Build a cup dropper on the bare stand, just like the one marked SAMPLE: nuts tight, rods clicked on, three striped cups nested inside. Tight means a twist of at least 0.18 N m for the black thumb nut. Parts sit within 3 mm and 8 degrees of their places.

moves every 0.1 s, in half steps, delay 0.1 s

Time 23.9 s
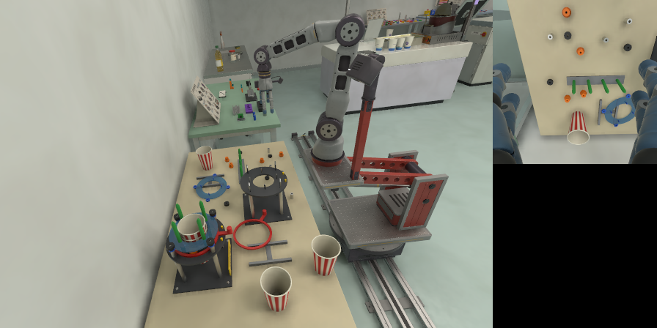C534 R515623560501600500506500400126t518426647i518574647m482574647r482426647e601539528

hold
R500496500
R500488500e502488501
R502476501e502474501
R503466499e503462504
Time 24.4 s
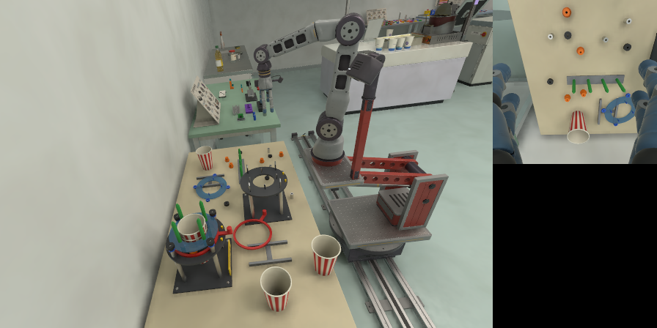C534 R515620560501600500506500400126t518426647i518574647m482574647r482426647e601537528

R503456499e503458504
R503446499e505456503
R502448501e504456505
R500454500e502456505
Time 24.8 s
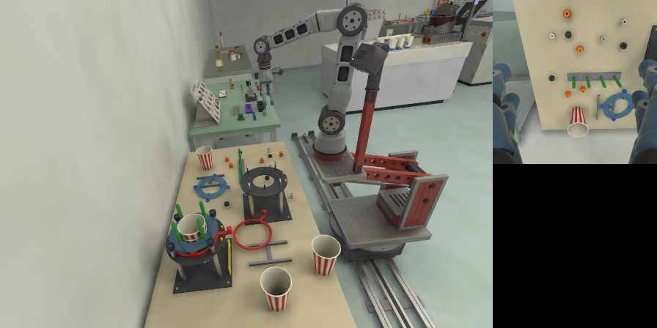C534 R515610560501600500506500400126t518426647i518574647m482574647r482426647e602528529

R500458500e502456505
R500458500e502456505
R500456500e503456506
R500454500e503456506
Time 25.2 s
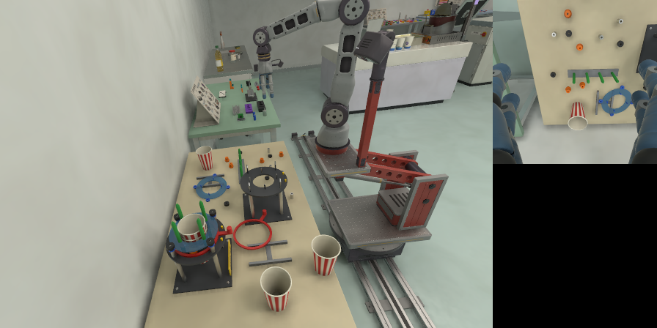C534 R515601560501600500506500400126t518426647i518574647m482574647r482426647e602519530

R502458501e503456506
R502460501e503456506
R500458500e503456506
R500456500e503456506
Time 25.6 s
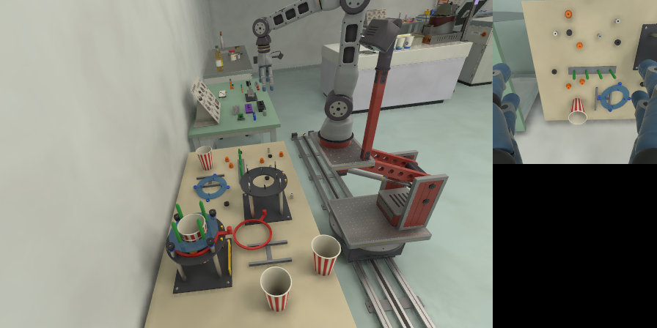C534 R516592560501600500506500400126t518426647i518574647m482574647r482426647e603510531

R500456500e503456506
R500456500e502456508
R498458499e502456508
R498456499e502456508
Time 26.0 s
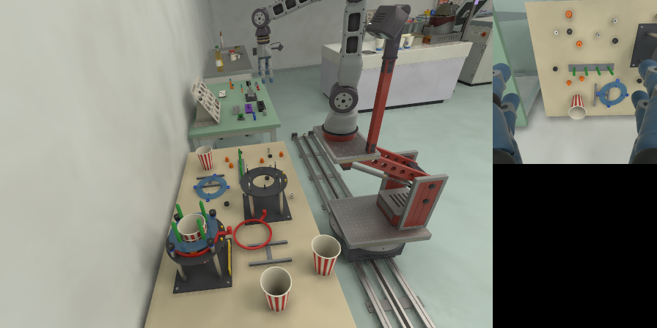C534 R515583560501600500506500400126t518426647i518574647m482574647r482426647e603501533

R498460499e501456510
R498468499e499456511
R496478500e498466508
R496490500
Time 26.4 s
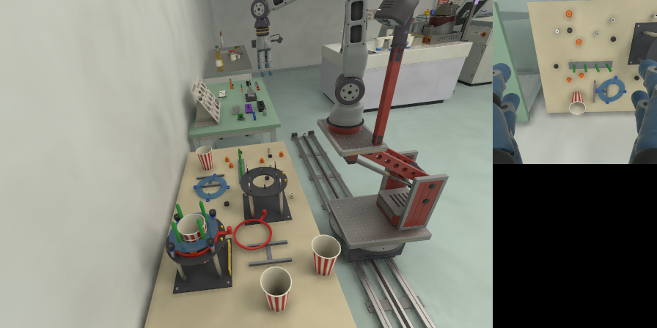C534 R515576560501600500506500400126t518426647i518574647m482574647r482426647e603492535

hold
hold
hold
hold
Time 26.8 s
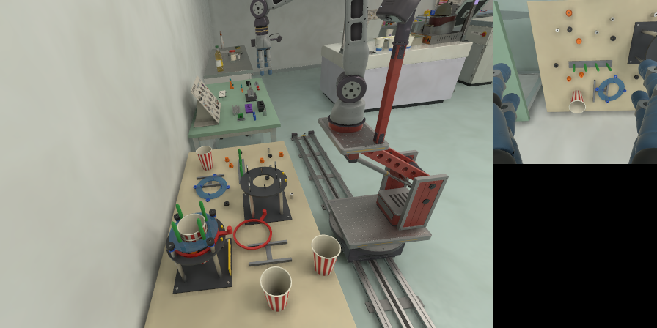C534 R515576560501600500506500400126t518426647i518574647m482574647r482426647e603492535

R499500477500500491500
R496502450502500480500
R493506414502500476500
R496508388502500476500
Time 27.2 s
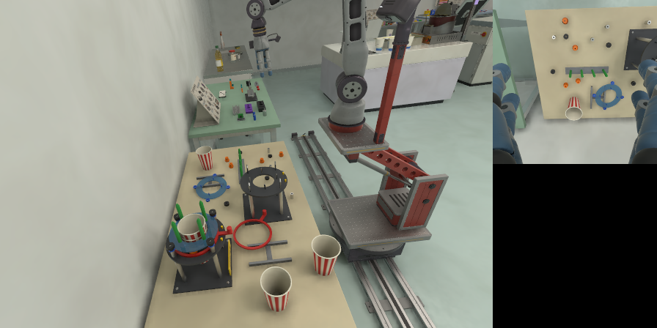C534 R514576551512599501506500400126t518426647i518574647m482574647r482426647e598492535

R496510375502500476500
R495510374502500476500
R496510372499500477500
R496510372499500477500
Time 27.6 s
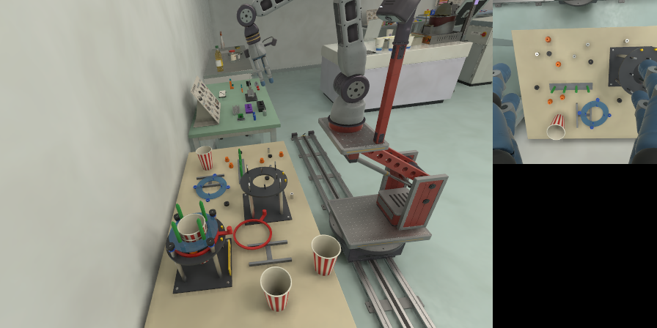C534 R513578525528596503507501400126t518426647i518574647m482574647r482426647e587494531

R496510372499500477500
R496510372500500475500
R496510372500500475500
R495512374500500475500
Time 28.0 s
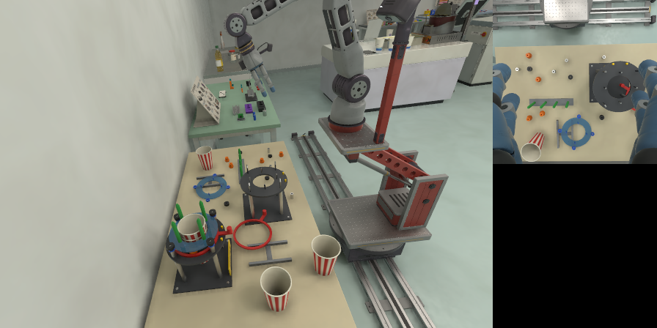C534 R512580498544590504507501400126t518426647i518574647m482574647r482426647e573499522

R496512372499502477500
R496510372499502477500
R497510373
R497510377498500495500
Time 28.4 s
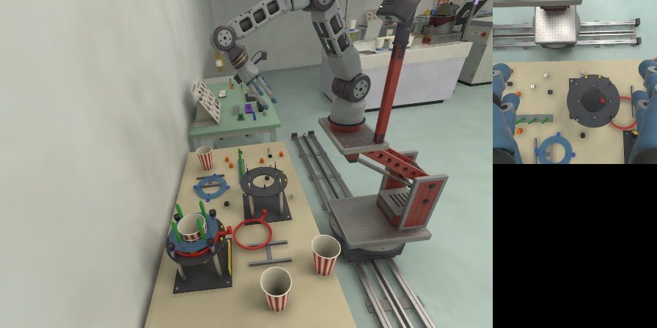C534 R511582472557582505507501400126t518426647i518574647m482574647r482426647e559508508

R499506394
R496506416
R500504443
R501504462
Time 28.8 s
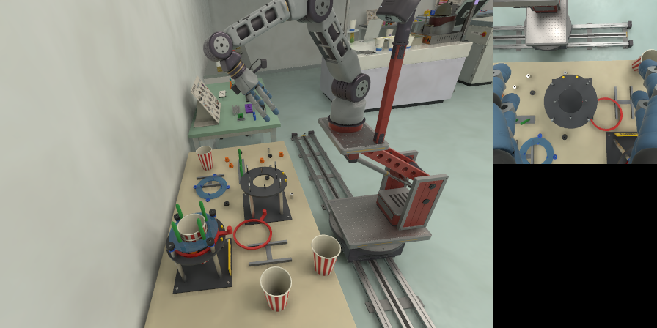C534 R511583453557582505507501400126t518426647i518574647m482574647r482426647e555514499

R499502481
R499500493498500499500
hold
hold
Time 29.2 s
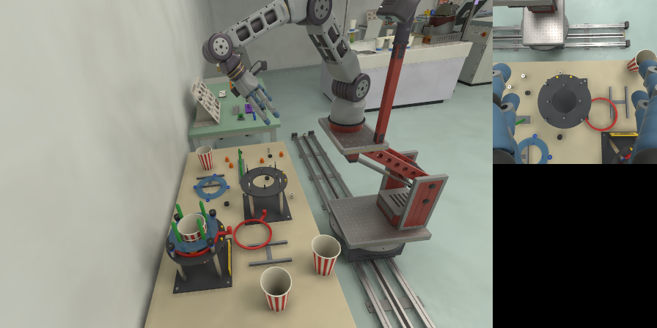C534 R511583451557582504507500400126t518426647i518574647m482574647r482426647e554515498

R506514506500496504500t500502500i500499500m500499500r500501500
R513532510500492509500t500505500i500495500m500495500r500505500
R524552515498484515500t500508500i500492500m500492500r500508500
R530568521496480520500t500510500i500490500m500490500r500510500
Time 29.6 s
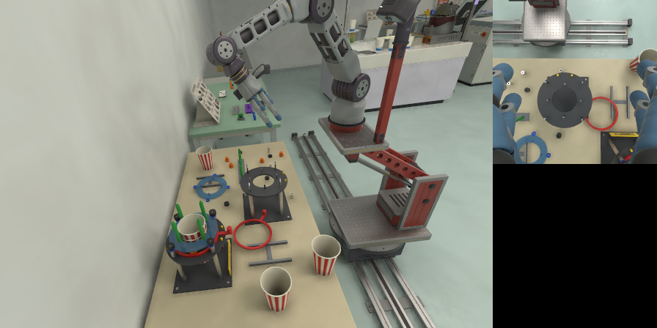C534 R513590453552585507513500401121t518431647i518568647m482568647r482432647e558512498

R534576526495476522500t500510500i500490500m500490500r500510500
R534578526494476524500t500508500i500490500m500490500r500510500
R534578526494476524500t500506500i500489500m500489500r500511500
R536576527494476524500t500505500i500489500m500489500r500511500
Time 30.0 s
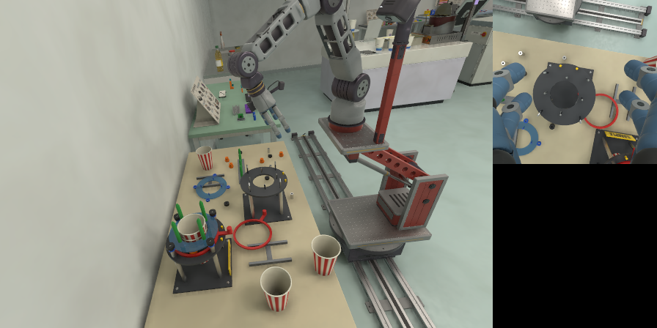C534 R520606458536593511529499404097t518443647i518556647m482556647r482444647e567506501

R534578526492476523500t500505500i500489500m500489500r500511500
R534578526490476522500t500507500i500489500m500489500r500511500
R534578526490478522500t500508500i500489500m500489500r500511500
R534578526490478522500t500508500i500489500m500489500r500511500
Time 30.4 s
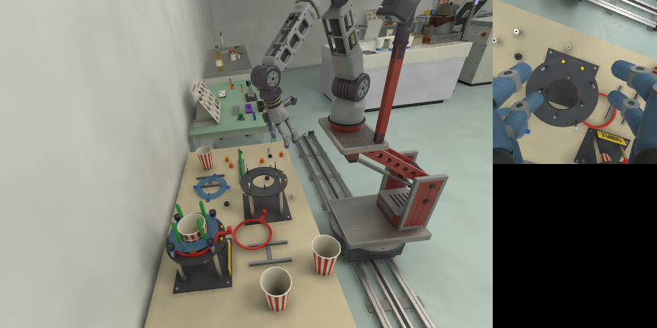C534 R527623464520598510545500411075t518451647i518542647m482542647r482458647e573503503

R536578527488476521500t500508500i500489500m500489500r500511500
R533580527487476520500t500508500i500488500m500488500r500512500
R532580525487480520500t500509500i500494500m500494500r500506500
R530582524488484518500t500510500i500494500m500494500r500506500
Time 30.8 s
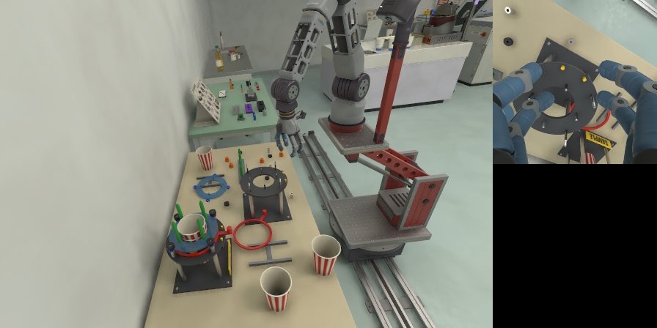C534 R534640469504600503559500420053t518461647i518530647m482530647r482470647e575502504

R530584521486488517500t500510500
R524586518486492517500t500506500
R520586513487496516500t500506500
R514588508488500514500t500504499i500495499m500495499r500505499
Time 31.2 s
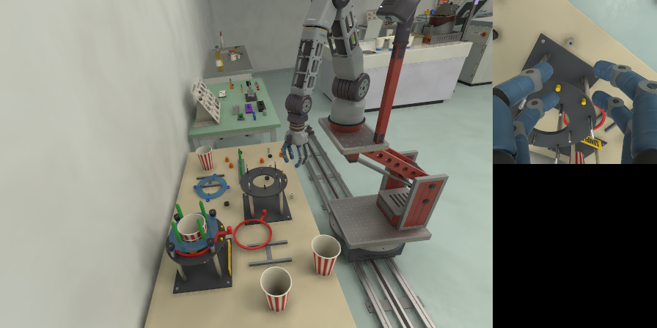C534 R539657472492600494565500424040t518471647i518527647m482527647r482473647e569506498

R506588506489504512500i500499500m500499500r500501500
R500590500491510511500t500501500
R495590497492524510500r500498500
R492588493492534510500i500501500m500501500
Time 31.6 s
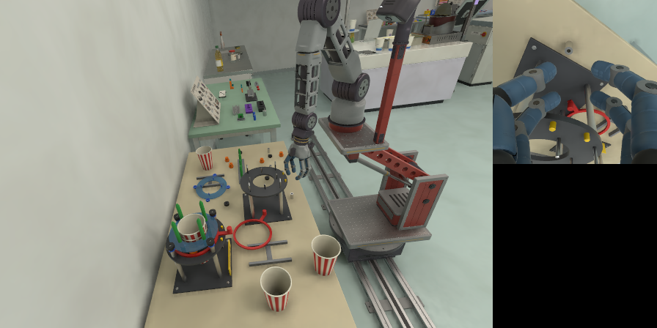C534 R539676472484598489558500418036t518474647i518525647m482525647r482475647e556520485

R491574495493536508500
R493560496496530507500
R493542496498522503500
R496528495499516502500
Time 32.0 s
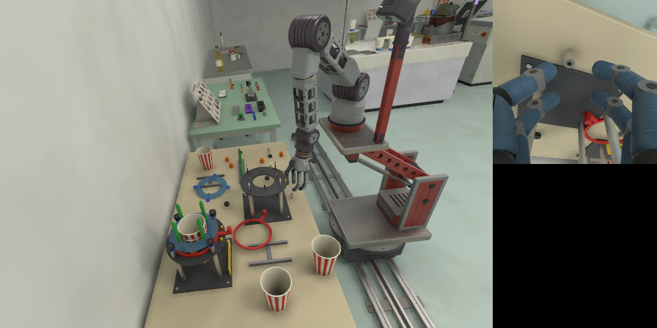C534 R537689472477597490539500408036t518474647i518526647m482526647r482474647e548534475

R498512499499508502500
R500504500
hold
hold
R485526498t500504500i500496500m500496500r500504500
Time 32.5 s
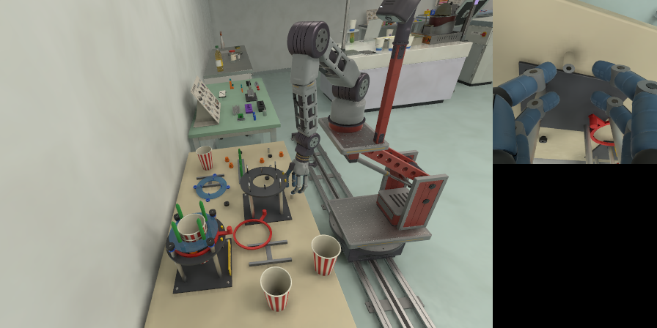C534 R537691471476597491536500407036t518474647i518526647m482526647r482474647e548536473

R470550500t500508500i500492500m500492500r500507500
R470558500t500510500i500489500m500489500r500510500
R481542501t500511500i500489500m500489500r500511500
R491524500t500506500i500494500m500494500r500505500
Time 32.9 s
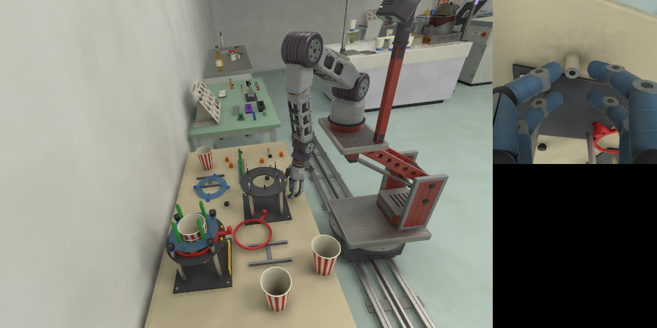C534 R532700471476597491536500407019t518483647i518517647m482517647r482481647e541546472

Rt500505500i500495500m500495500r500506500
R500500500t500504498i500493497m500495498r500505498
Rt500509496i500486494m500488495r500512495
Rt500513493i500480490m500483491r500516492
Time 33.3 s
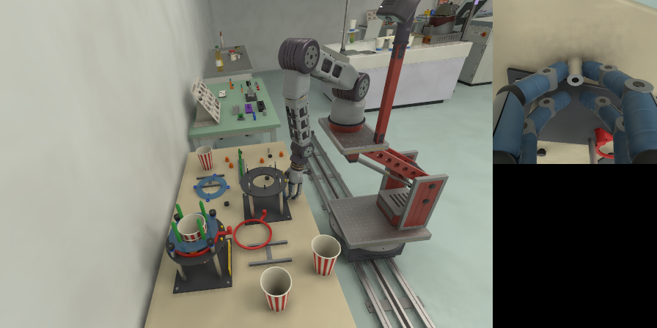C534 R531702471476597491536500407011t518487647i518514647m482510646r482489646e540547472

Rt500512495i500482492m500488494r500511495
Rt500513495i500481492m500490495r500510496
Rt500514494i500480491m500488495r500512495
hold
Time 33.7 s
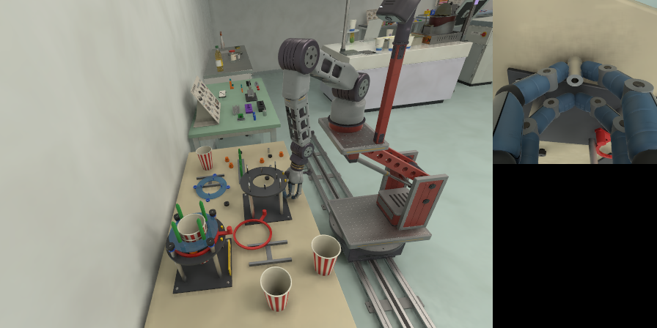C534 R531702471476597491536500407010t518488647i518513647m482505644r482494644e540547472

hold
R509482505t500515493i500478490m500487493r500513493
R517460510500496500500m500486493
R524428515500486500500
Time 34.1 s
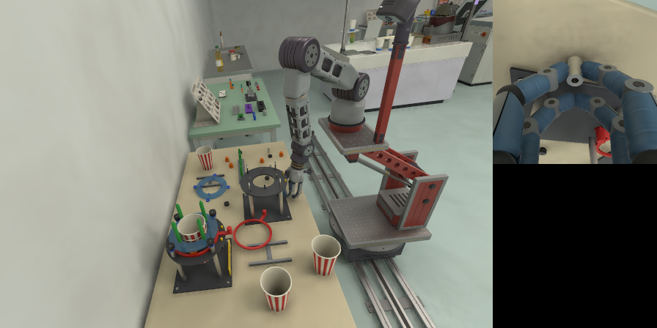C534 R533698472476597490537500407009t518488646i518513646m482505644r482494644e542543473

R523406517500476500500
R515392518500468500500
R506390515502466501500
R498388512502476501500
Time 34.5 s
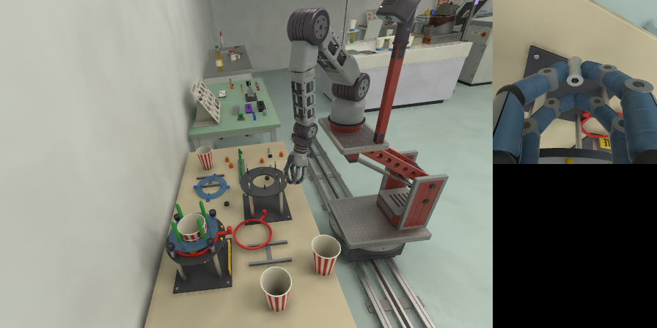C534 R536677476478596486555500416009t518488646i518513646m482505644r482494644e553522486

R495386509500486500500
R491388509501496498500
R482392508501504498500
R455410503500510500500
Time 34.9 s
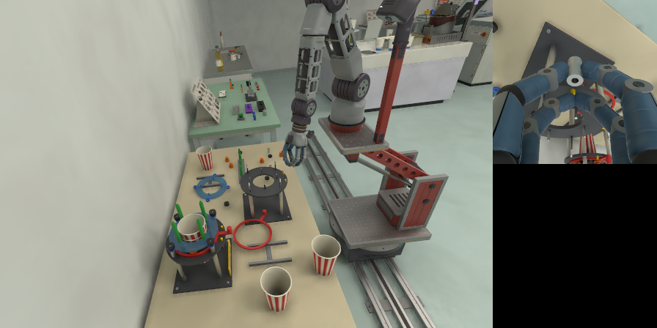C534 R534654477479597485559500419009t518488646i518513646m482505644r482494644e572503504

R427432500500512500500
R402462496500514500500
R391484494500516500500
R387498494500514500500
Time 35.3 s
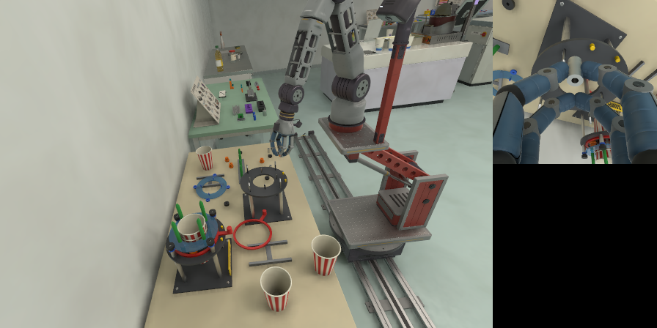C534 R516644477478597487551500414009t518488646i518513646m482505644r482494644e571502510

R387498494500512500500
R387500494500510500500
R389502493502510501500
R407504494501508503500
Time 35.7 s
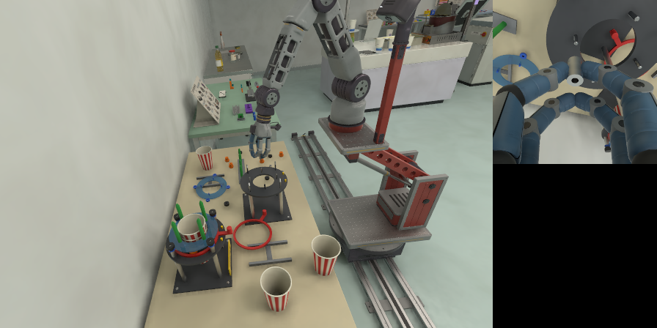C534 R493644476478597489544500410009t518488646i518513646m482505644r482494644e559508508

R427506496499506502500
R455512498499504502500
R476516498
R494510499
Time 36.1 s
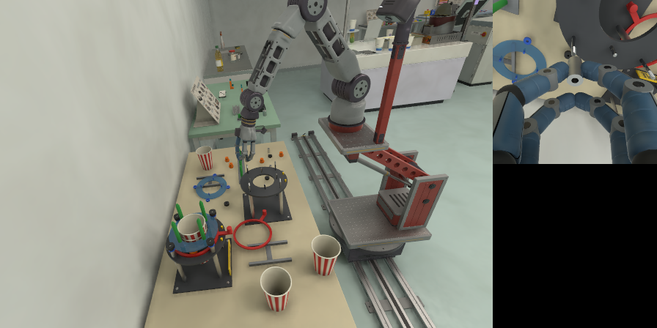C534 R482646475477597489541500409009t518488646i518513646m482505644r482494644e552513507

R498504499500502500500
hold
hold
R500502500
R502506501
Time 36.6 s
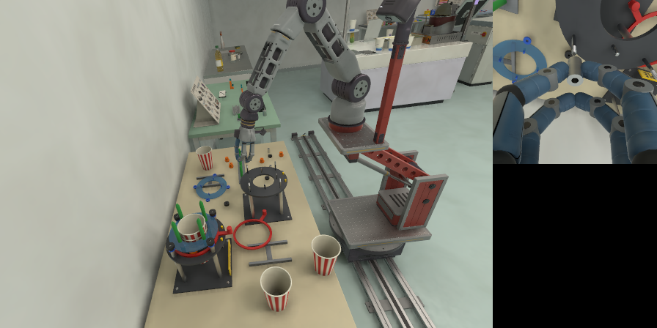C534 R482647475476597489540500409009t518488646i518513646m482505644r482494644e551513506

R502510501
R501510503
R501510503
R502512501
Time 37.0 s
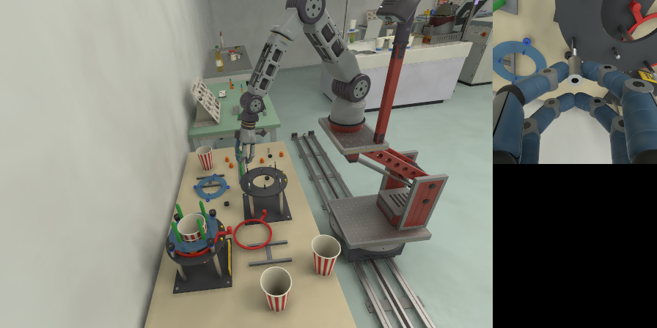C534 R482649476476597489540500409009t518488646i518513646m482505644r482494644e550514506

R500512500
R500512500
R500512500
R500512500
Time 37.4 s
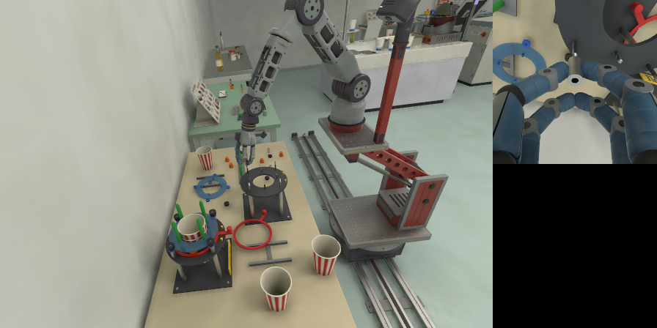C534 R482651476476597489540500409009t518488646i518513646m482505644r482494644e549515505

R500510500
R500510500
R500510500
R500512500
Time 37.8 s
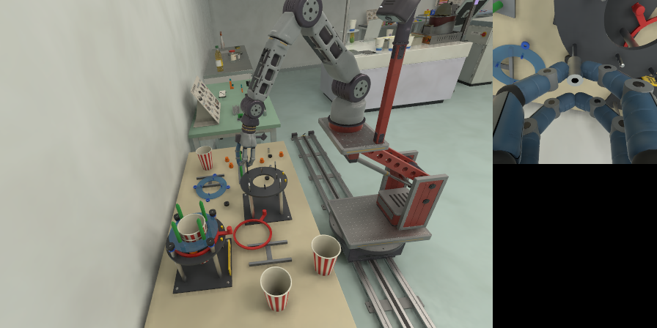C534 R482654476476597489540500409009t518488646i518513646m482505644r482494644e548517505

R500512500
R500512500
R500510500
R500510500
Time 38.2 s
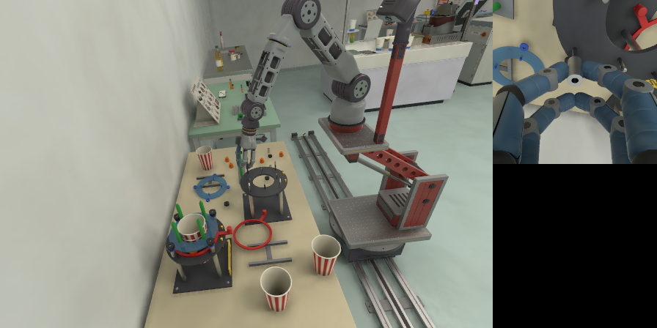C534 R482656476476597489540500409009t518488646i518513646m482505644r482494644e546518504

R500510500
R500510500
R500510500
R500512500
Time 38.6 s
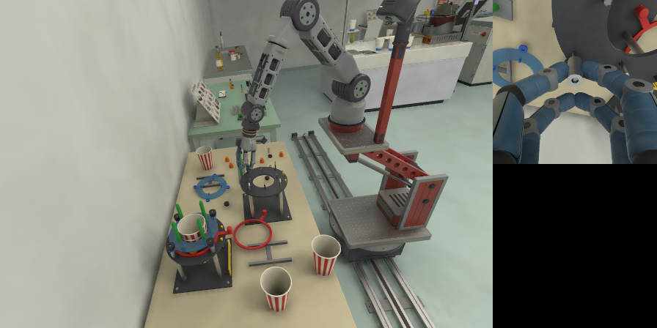C534 R482658476476597489540500409009t518488646i518513646m482505644r482494644e545519504

R500512500
R500512500
R500510500
R500510500
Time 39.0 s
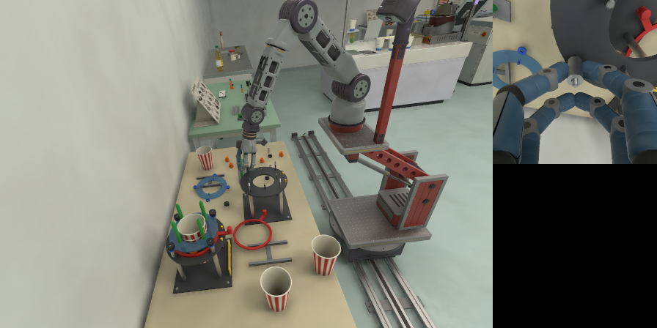C534 R482661476476597489540500409009t518488646i518513646m482505644r482494644e544521503

R500510500
R500510500
hold
hold
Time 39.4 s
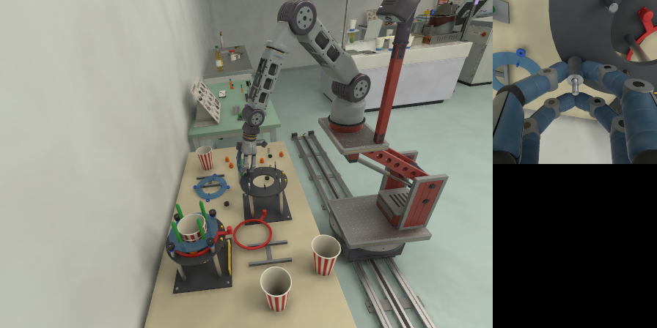C534 R482663476476597489540500409009t518488646i518513646m482505644r482494644e543522503

hold
Rt500510496i500485494m500491496r500509496
R500498500t500502499i500496499m500498499r500502499
Rt500499500i500501500m500501500r500499500
hold
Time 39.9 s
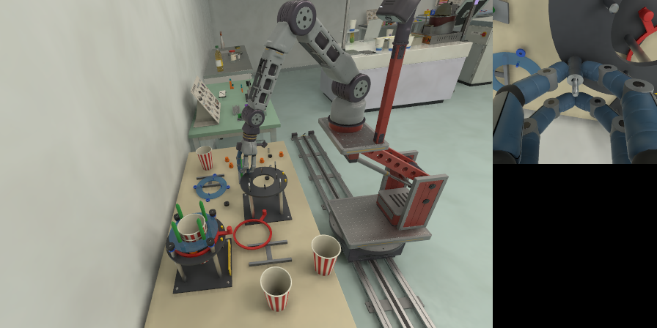C534 R482662476476597489540500409012t518486647i518514647m482506644r482493644e543521503

Rt500499500m500501500
Ri500500499r500499500
Rt500497500i500503500m500503500r500497500
Rt500493500i500507500m500510501r500492501
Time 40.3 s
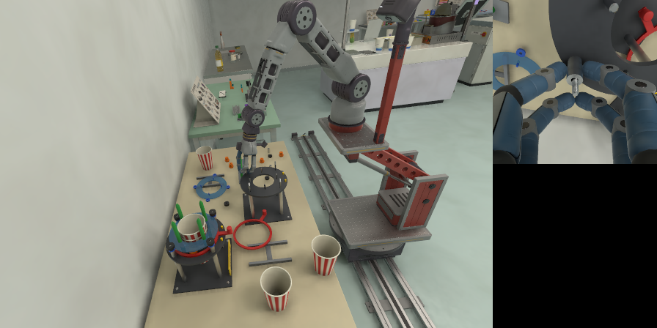C534 R482662476476597489540500409015t518485647i518516647m482508645r482491644e543521503

Rt500495500i500505500m500511502r500491502
Rr500492502
R500496500i500500499m500505501
R502476501t500497500i500503500m500506501r500494501
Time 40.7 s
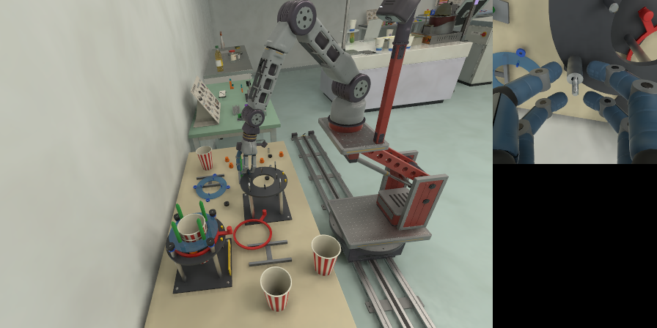C534 R482662476476597489540500409025t518480647i518520646m482518646r482482646e543521503

R502452497500502500500t500495499i500505500m500507500r500493500
R511436476501520498500t500496500r500494500
R519434453501538494500
R527450430503556490500
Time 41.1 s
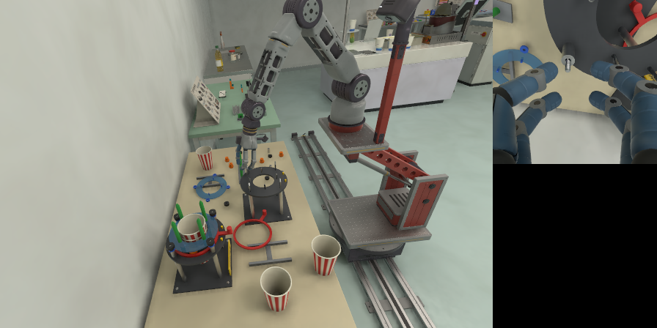C534 R484651471477597493528500404034t518475647i518525646m482524646r482476646e551515502

R532478417502568488500
R536500406501578487500
R542508395496590486500
R546514384493600484500
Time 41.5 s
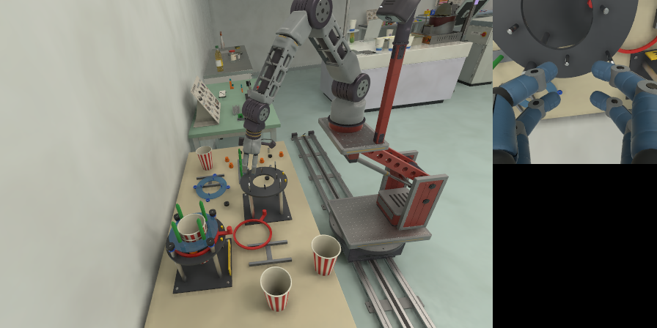C534 R491648453485599504474500404034t518475647i518525646m482525646r482475646e554519490

R547534382490602485500
R543556389489598487500
R543574398488592489500
R537586408487582490500
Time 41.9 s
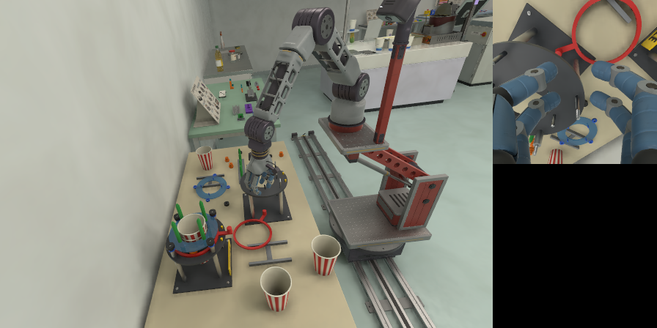C534 R501659429497600504417500444034t518475647i518525646m482525646r482475646e552531475

R526606437490558494500
R512622466494532499500
R504614489
R501592498497504501500
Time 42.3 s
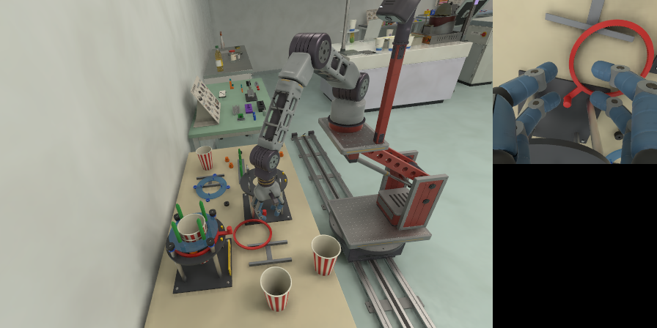C534 R504681420500600501405500469034t518475647i518525646m482525646r482475646e547547464

R499564502
R500542500
R500520500
hold
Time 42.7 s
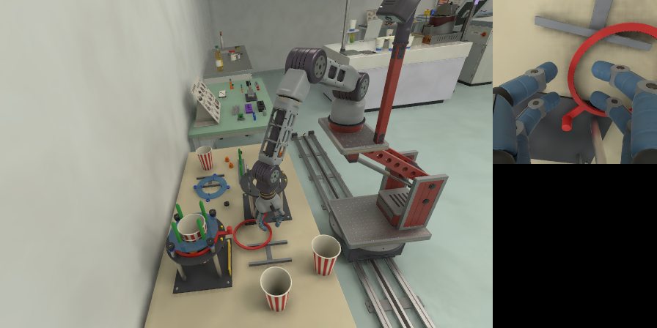C534 R504691420500600500405500470034t518475647i518525646m482525646r482475646e544553462

hold
hold
R500522509499502502500t500502500i500499500m500499500r500501500
R500546516498504503500
R499556522498504503500t500507498i500491498m500491498r500509498
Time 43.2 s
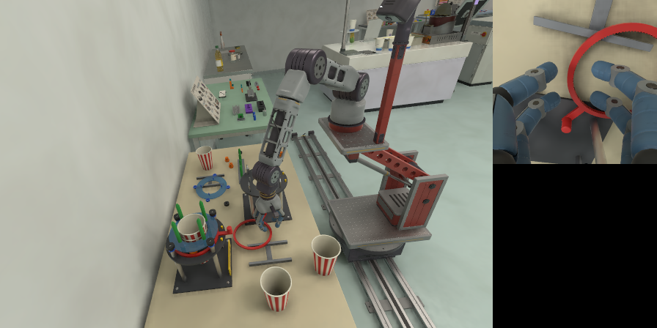C534 R504694421499600500404499471033t518476647i518525646m482525646r482475646e543556462

R497548521t500502500i500499500m500499500r500501500
R497536517
R499524511t500506499i500492498m500492498r500508498
R500510504t500500501i500500501m500500501r500500501
